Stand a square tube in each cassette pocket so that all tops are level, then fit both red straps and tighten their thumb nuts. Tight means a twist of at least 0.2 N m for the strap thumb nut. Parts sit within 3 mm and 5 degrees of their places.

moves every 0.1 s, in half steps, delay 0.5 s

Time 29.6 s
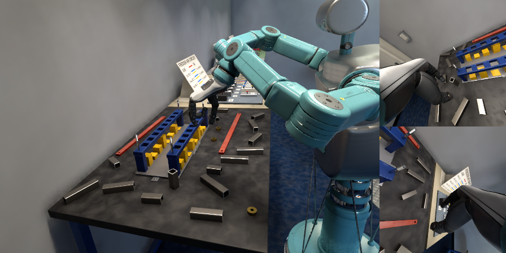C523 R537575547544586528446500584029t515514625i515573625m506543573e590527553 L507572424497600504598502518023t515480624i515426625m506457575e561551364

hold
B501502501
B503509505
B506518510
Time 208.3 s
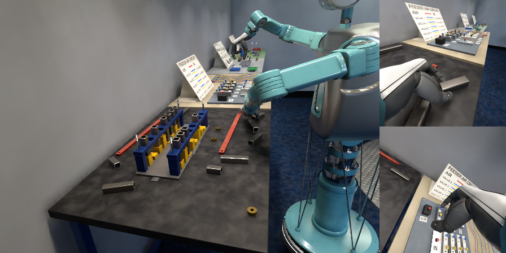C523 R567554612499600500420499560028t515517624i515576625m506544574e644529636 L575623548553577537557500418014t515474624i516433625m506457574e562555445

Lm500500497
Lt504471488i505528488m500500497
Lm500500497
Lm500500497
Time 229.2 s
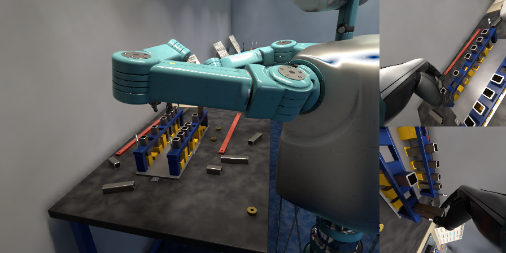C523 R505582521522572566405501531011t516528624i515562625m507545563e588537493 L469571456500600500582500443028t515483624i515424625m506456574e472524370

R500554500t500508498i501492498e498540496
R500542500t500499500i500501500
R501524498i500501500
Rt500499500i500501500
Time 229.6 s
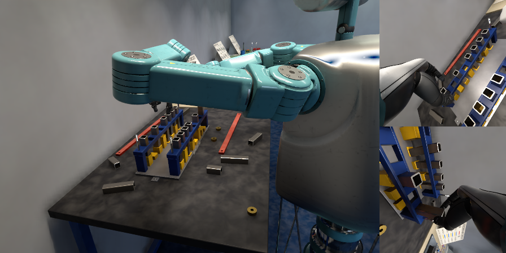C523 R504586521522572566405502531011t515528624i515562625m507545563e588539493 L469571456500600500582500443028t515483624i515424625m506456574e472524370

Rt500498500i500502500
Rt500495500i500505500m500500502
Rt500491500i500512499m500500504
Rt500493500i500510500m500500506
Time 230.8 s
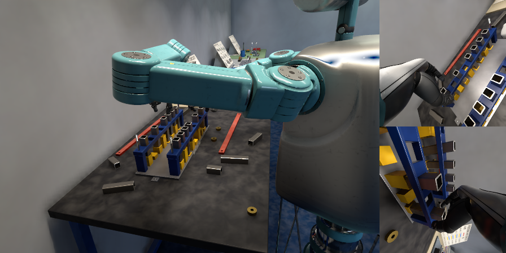C523 R504597521523572565405502531028t515517624i515576625m506545571e587546492 L469571456500600500582500443028t515483624i515424625m506456574e472524370

R597464529479532512500e577490554 L552522492500462500500
R601472530481532513500 L552524492500460500500
R604478529481534513500 L551524494498462499500
R604478529481534516500 L551524494498462499500
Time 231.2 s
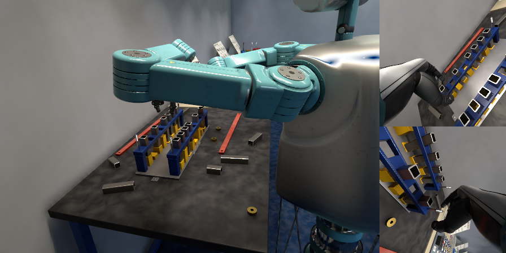C523 R511585522527578557409501541028t515517624i515576625m506543574e593539498 L472572455500600500586500448028t515483624i515424625m506456574e472524372

R602478528481532516500 L549522493499462502500e516486560
R604480529483532517500 L550524491499462502500e526474564
R604480529485532518500 L550524491500462500500e528474561
R604480529485532518500 L551524494500462500500e529476560
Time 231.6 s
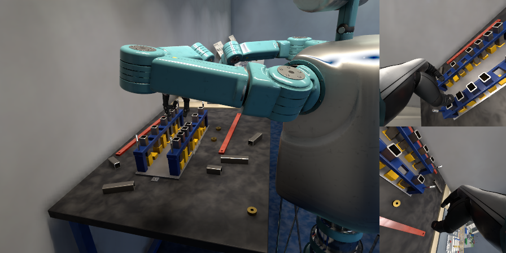C523 R534576528529589536422500562028t515517624i515576625m506543574e608535509 L484576454500600501597500476028t515483624i515424625m506456574e473522381

R604480529486532520500 L551524494498462499500e533478560
R604484529488532521500 L549524493498462499500e536480557
R605490528491532520500 L550524491500460500500e535488554
R600496524491532520500 L552524492500460500500e530500551
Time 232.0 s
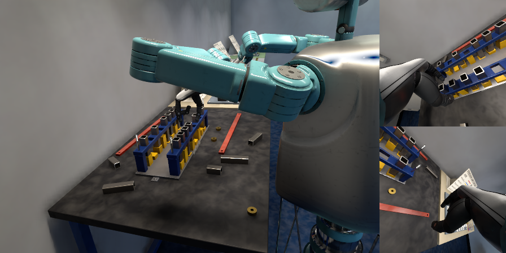C523 R555572534523595519438500579028t515517624i515576625m506543574e628535516 L494581452499600500600501503028t515483624i515424625m506456574e476520394

R581512520493526517500 L552526492500462500500e529512550
R556524515496518512500 L549524493501462498500
R529520508498510506500 L549524493501462498500
L549524493498462499500
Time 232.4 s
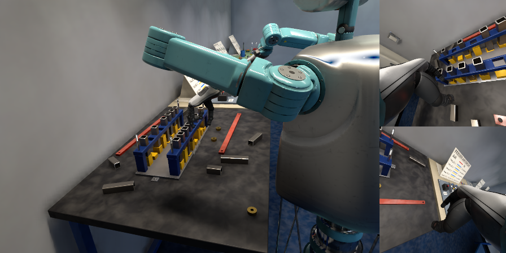C523 R576568539511599505458500591028t515517624i515576625m506543574e650536518 L505586451499600500595501530028t515483624i515424625m506456574e483515407

L549526493498462499500
R500500500 L549526493500462500500
L549526493500462500500
L549526493501462498500
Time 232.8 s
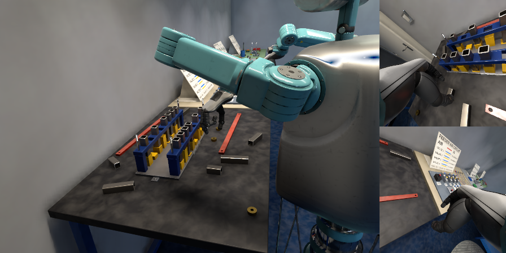C523 R591571543500600501473499596028t515517624i515576625m506543574e668539514 L515591449499600500583500555028t515483624i515424625m506456574e489517417

L549526493501464498500
L549526493500464500500
L549528493500462500500
L546530493501462498500
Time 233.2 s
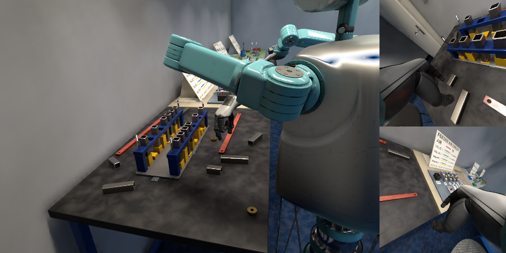C523 R591571543500600500474500597028t515517624i515576625m506543574e670539513 L526597448499600500565501576028t515483624i515424625m506456574e494522424

L538528495501468498500
L528524495500476500500
L517518497498486499500
L507510500
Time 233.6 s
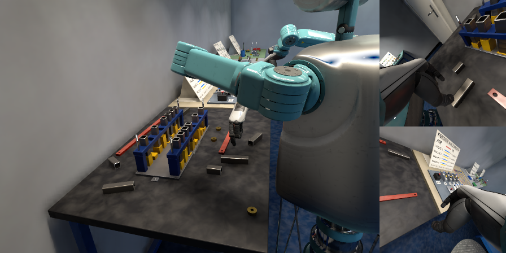C523 R591571543500600500474500597028t515517624i515576625m506543574e670539513 L536602446499600500542500591028t515483624i515424625m506456574e498527429

L500504500501498498500
hold
L500500500500500500500
hold
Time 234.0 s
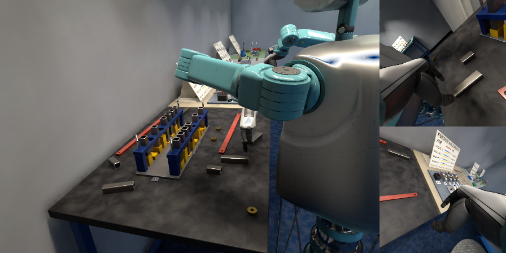C523 R591571543500600500474500597028t515517624i515576625m506543574e670539513 L543608445499600500522500597028t515483624i515424625m506456574e500532432

hold
hold
L497514500t500498500i500502500
L493530503500502500500t500496500i500503500e503508502
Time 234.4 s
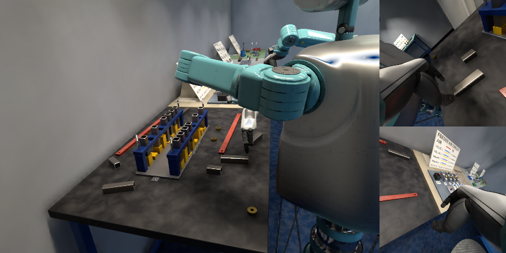C523 R591571543500600500474500597028t515517624i515576625m506543574e670539513 L544609445500600500521500598028t515483624i515424625m506456574e500533432

L490544503t500498500i500501500e504518505
L490552503500502500500t500495500i500504500
L494550501t500499500i500501500
L497538500t500497500i500503500
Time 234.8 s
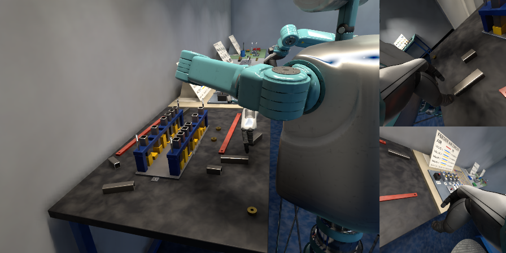C523 R591571543500600500474500597028t515517624i515576625m506543574e670539513 L544609445500600500521500598028t515483624i515424625m506456574e500533432

L500522500t501488498i501512498m500500498
Lt500499500i500501500m499500500
Lt501492499i501507499m500500499
Lt500501501i500500501m500500501
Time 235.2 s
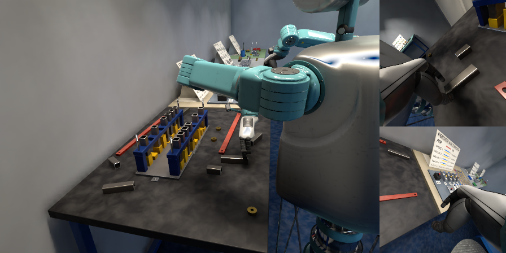C523 R591571543500600500474500597028t515517624i515576625m506543574e670540514 L542618446500600499522500598022t515479624i515427625m506456574e501537433

Lt501490498i501510498m500500499
Lt501482494i502518494m500500497
Lt502479493i503521492
Lt502478493i503522492m500500497
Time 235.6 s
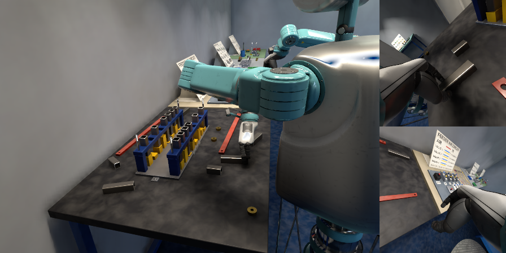C523 R591571543500600500474500597028t515517624i515576625m506543574e670540514 L542622446500600500522500598014t515474623i516433625m506456573e502541434

Lm500500497
Lm500500497
Lt502478492m500500497
hold
Lm500500497
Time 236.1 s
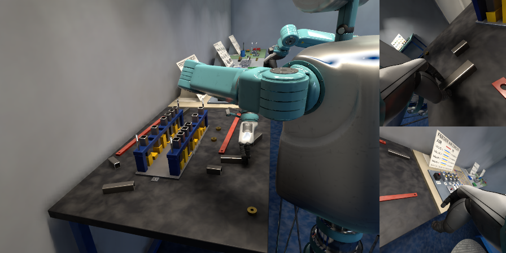C523 R591571543500600500474500597028t515517624i515576625m506543574e670540514 L542622446500600500522500598009t516470623i516436624m506456570e502541434

hold
hold
L498486499501500498500i504522492m500499498
L497472500500500497500
L493458503497500493500
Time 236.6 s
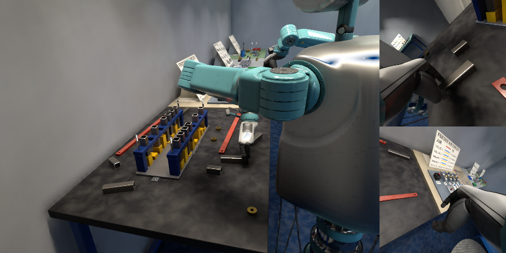C523 R591571543500600500474500597028t515517624i515576625m506543574e670540514 L542622446500600500522500598009t515470623i515436624m506456566e502541434

L490450503498500489500
L486446502498500486500
L480448503498500486500
L475452504496500485500
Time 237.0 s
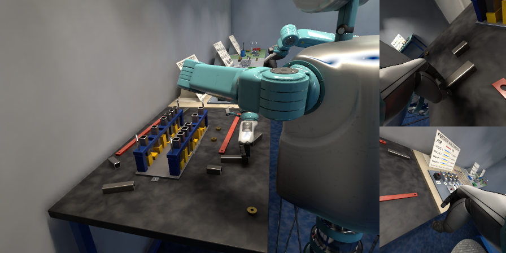C523 R591571543500600500474500597028t515517624i515576625m506543574e670540514 L542621446501600500522500598009t516470623i515436625m507455563e501540434

L474456506495500487500
L482472505497500490500
hold
hold
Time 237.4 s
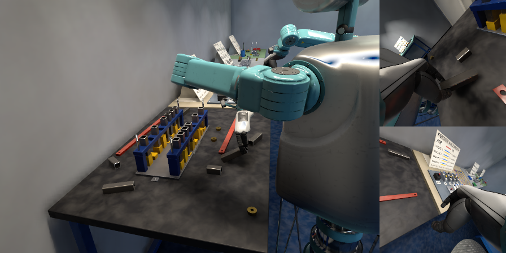C523 R591571543500600500474500597028t515517624i515576625m506543574e670540514 L540610446509600498522500598010t515470623i516436625m507455563e497535430

hold
hold
hold
L499500502
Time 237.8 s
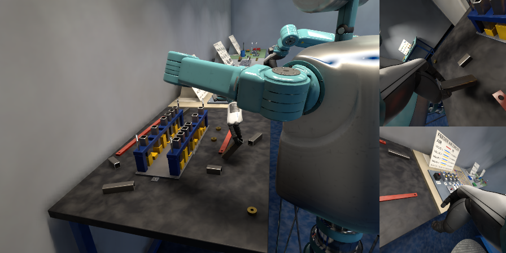C523 R591571543500600500474500597028t515517624i515576625m506543574e670540514 L536603447518598496522500598010t515470623i516436625m507455563e492532425

hold
L500500500
hold
hold
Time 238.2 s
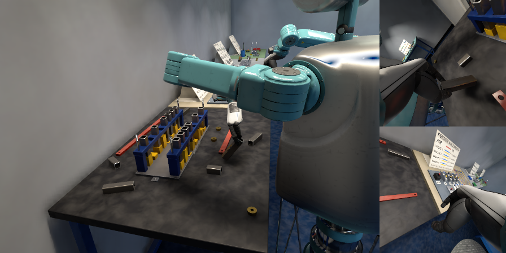C523 R591571543500600500474500597028t515517624i515576625m506543574e670540514 L536603447517598496522500598010t515470623i516436625m507455563e492532425

hold
R494510484498494506500 L498482503499506502500t503474490i504527489
R487522466496488512500 L493464507499514502500t503473489i504528488
R483534454495482518500 L488454514496524502500t503471488i504529487
R481546447491478523500 L484456516493532503500
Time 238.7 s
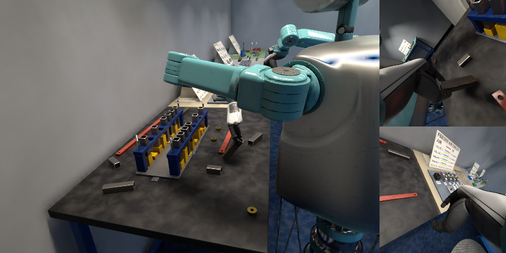C523 R591571543500600500474500597028t515517624i515576625m506543574e670540514 L536603447517598496522500598010t515470623i516436625m507455563e492532425

R480552445488476524500 L481458521492536504500i502529487e526474518
R480554445487476525500 L478462524492536504500e528462515
R479556446487476525500 L476464524494536505500e533456516
R479556446486476524500 L474466526494538505500t506471488e532454513
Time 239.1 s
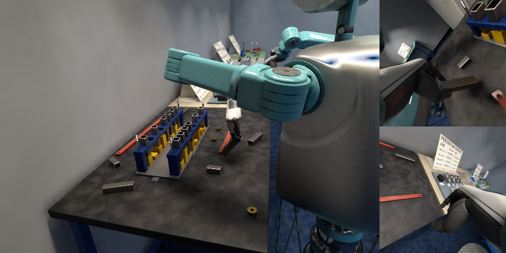C523 R589574538494600499468500595028t515517624i515576625m506543574e672541513 L535599448516598494529501596009t515470623i519436625m507455563e493530425

R479558446484476523500 L473466528494538505500e535452510
R478556448484476523500 L473466528495536507500e536452508
R478558448484476523500 L473468528495536507500e530456502
R479558451482476522500 L470470528495538507500e529460501
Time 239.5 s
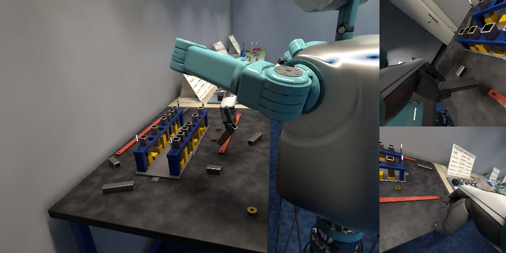C523 R585585527478597489453500588028t515517624i515576625m506543574e679545509 L530590452512598485552507585009t514470623i517436625m507455563e497524428

R479560451481476521500 L470470528495538507500e528460498
R479558453482478519500 L472470529497536508500e522466496
R483554461484482516500 L472472529497536508500e513476495
R486544471486484512500 L470472528497538508500
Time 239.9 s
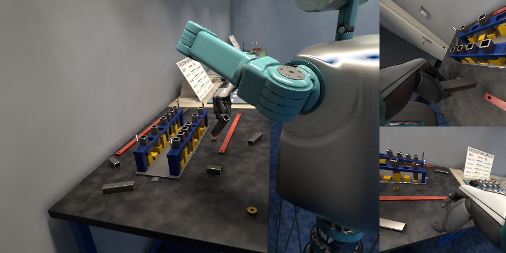C523 R580596515467590473438500579028t515517624i515576625m506543574e684550506 L524584457503598479572512568009t515470623i517436625m507455563e504515430

R493528483493490507500 L470474528498538506500
R497514493 L470474528500536507500
L472474526500536507500
L469474527499536509500
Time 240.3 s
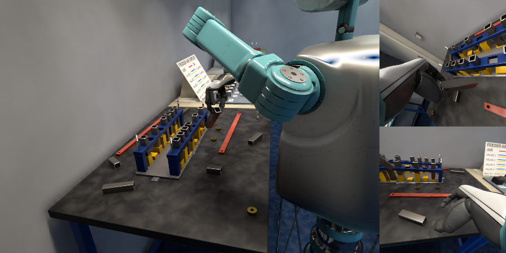C523 R575608504460581456426500567028t515517624i515576625m506543574e684555505 L518578463493597476587518546009t515470623i517436625m507455563e510507430

L468476529499538509500t506470488
L468478529501538508500
L469480530501538508500
L470486528501536508500
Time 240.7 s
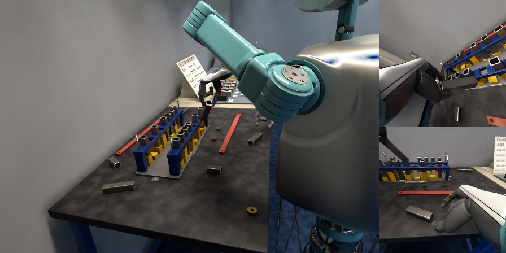C523 R573614501460577450422500563028t515517624i515576625m506543574e682558505 L511572469482596478595523521009t515470623i517436625m507455563e510504429

L474498523501528506500e479502485
L481508516502518504500
L489510509502510501500
hold
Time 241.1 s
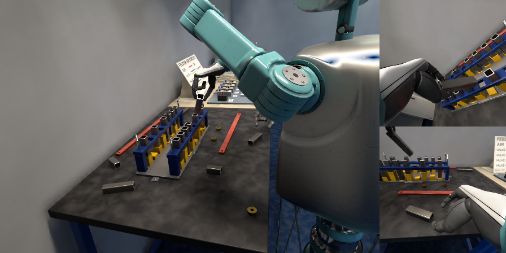C523 R573614501460577450422500563028t515517624i515576625m506543574e682558505 L504567475471594484596528495009t516470624i517436625m507455563e509500425

L500500500
hold
L500500500
hold
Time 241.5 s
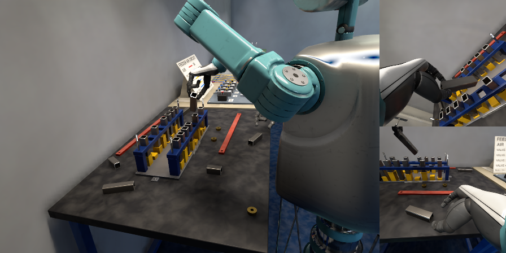C523 R573614501460577450422500563028t515517624i515576625m506543574e682558505 L499568480465593490592532478009t516470624i517436625m507455563e505500422

hold
R505482511505506496500 L502490504499506502500
R509462521510512492500 L503480510495514504500
R515446535514518488500 L506474516491522506500
R521442544517522483500 L508474523488526506500
R521440549518524481500 L509476526487528508500
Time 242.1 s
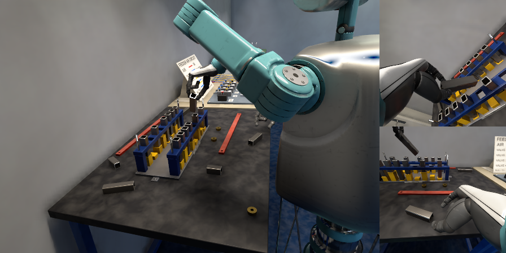C523 R574614501460577450422500563028t515517624i515576625m506543574e682558505 L499568480465593490592532477009t516470624i517436625m507455563e505500422

R523440551518524478500 L509476526489530509500
R522440552518522478500 L509478526489530509500
R522440552516524477500 L509478529489530509500e498500499
R520442551515524479500 L508482530490530510500e492510501
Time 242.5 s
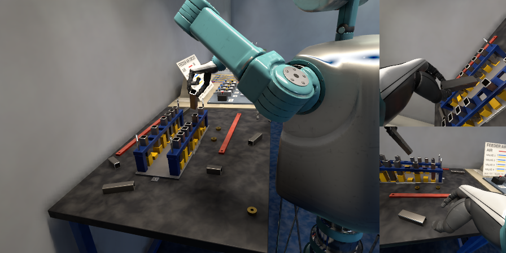C523 R575607505460582458427500569028t515517624i515576625m506543574e684555505 L499565482462592490589533468009t516470624i517436625m507455563e505499422

R519442553514524476500 L509486529490530510500e492510501
R521442554513524475500 L508494523493524510500e498506503
R522442555513524475500 L506500519495518507500e495510504
R521446557511524474500 L503504510498510503500
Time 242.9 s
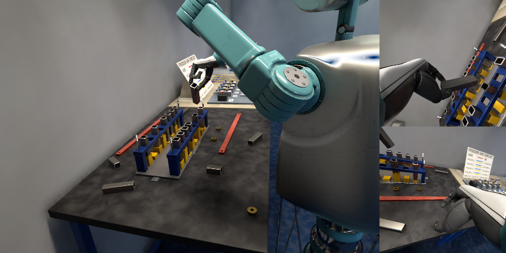C523 R581593518469592478442500581028t515517624i515576625m506543574e684550505 L501559488453588490576534445009t516470624i517436625m507455563e507497421

R520450555510522475500 L500502503
R517460549508520479500
R516472540505514482500
R510486524502508490500
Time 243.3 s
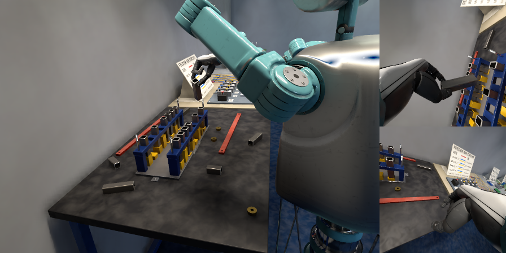C523 R586581530482598491457500590028t515517624i515576625m506543574e679546509 L502557494446584494562535429009t516470624i517436625m507455563e506498421

Lt506470488
hold
hold
hold
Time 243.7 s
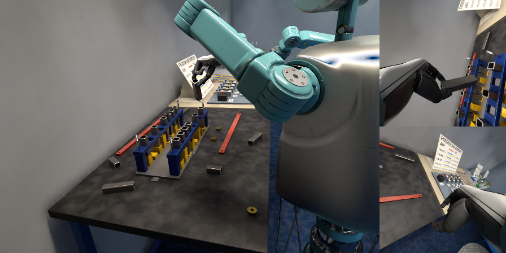C523 R591572541497600499471500596028t515517624i515576625m506543574e671542513 L502558495445583495559535427009t517470624i517436625m507455563e505499422

B500499501
B501494507
Lt501471488 B502485518
B504474530
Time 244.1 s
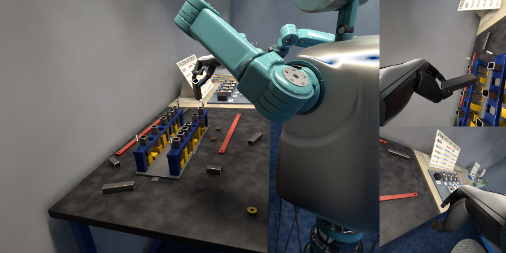C523 R592571543500600500474500596028t515517624i515576625m506543574e669541514 L502558495445583495559535427009t519470624i517436625m507455563e505499422

B506464542
B509456553
B510449562
B511443569
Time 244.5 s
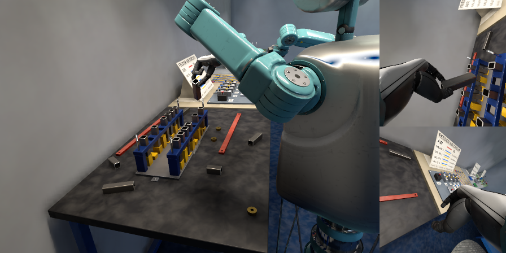C523 R590571544500600500472500596028t515517624i515576625m506543574e669541515 L502558494445584495560535428009t520470624i517436625m507455563e506499422

B512439573
L501498501499500501500 B513438575
B514438575
B513440573
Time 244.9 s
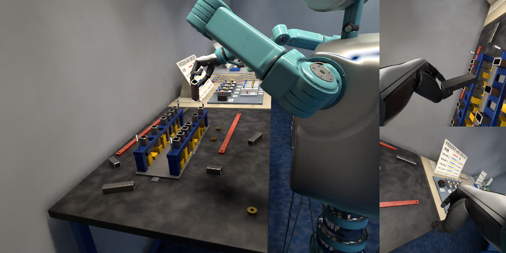C523 R581571553500600500459500591028t515517624i515576625m506543574e664541532 L501558491446583487570535437009t519470624i517436625m507455563e513499420

B512444568
B510450561
Lt501471488 B508457552
B506465542
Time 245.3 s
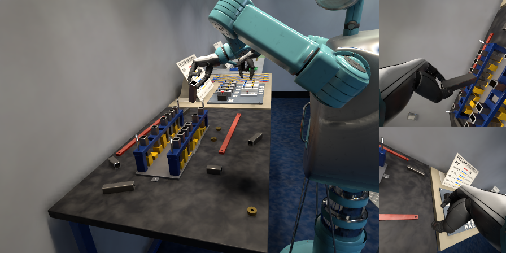C523 R564571564500600500440500580028t515517624i515576625m506543574e650541562 L499558487450583475582535454009t519470624i517436625m507455563e527499420

B504475531
B503485518
B501495507
hold
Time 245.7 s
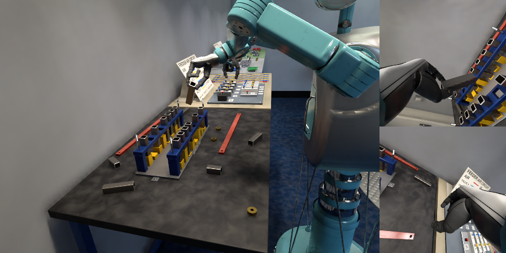C523 R547571571500600500425501566028t515517624i515576625m506543574e630541587 L499558482456583466589535471009t519470624i517436625m507455563e540499422

hold
hold
hold
hold
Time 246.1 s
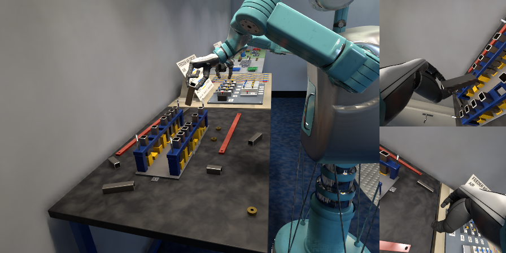C523 R539571573500600500420500560028t515517624i515576625m506543574e619541597 L499558481459583462591535479009t518470624i517436625m507455563e546499425

Lt501471488
hold
hold
L501522502
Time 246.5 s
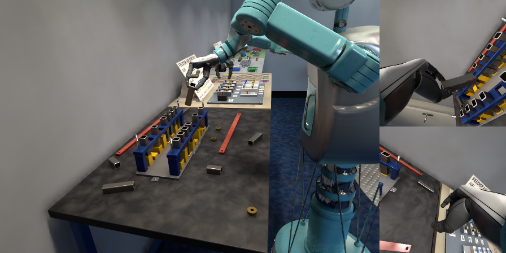C523 R539571573500600500420500560028t515517624i515576625m506543574e619541597 L498558480459583462591535479009t518470624i517436625m507455563e546499424

L502548501
L502572501e471554509
L503580503e469562509
L501568502
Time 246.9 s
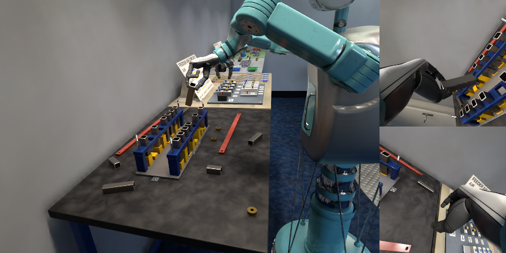C523 R539571573500600500420500560028t515517624i515576625m506543574e619541597 L499558480459583462591535479009t517470624i517436625m507455563e546499424

L501544502500502500500
L502522501
hold
hold
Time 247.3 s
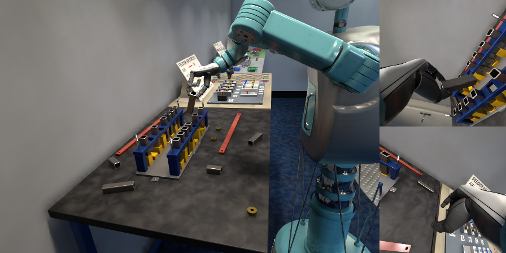C523 R540571573500600500420500560028t515517624i515576625m506543574e619541597 L499569480460583462591535479009t517470624i517436625m507455563e543505426

hold
hold
hold
hold
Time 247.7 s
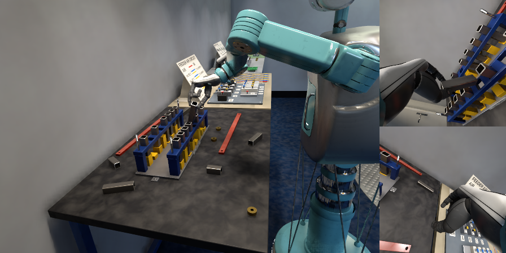C523 R539571573500600500420500560028t515517624i515576625m506543574e619541597 L499577481459583462591535478009t517470624i517436625m507455563e540512428

hold
L500498500
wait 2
L500506500498500501500
L499514498498500499500e492520502
L502518499498502499500e488528495
L501514498e489524493
L501508498e496512499
L503502495
L507500489
